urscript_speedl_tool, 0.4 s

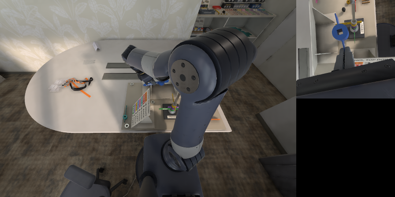R 35 449 419, 48 87 11, 22 1 -98, 2. Base. Head 0 56. Camera 818, 0 83 56, 100 0 0

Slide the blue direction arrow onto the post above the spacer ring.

speedl(in_tool([0.122, 0.048, 0.079, -0.19, 0.00, 0.33]), a=5)
rq_move(255)
set_base([0.000, 0.000, 0.000])
set_head([0.00, 0.00])
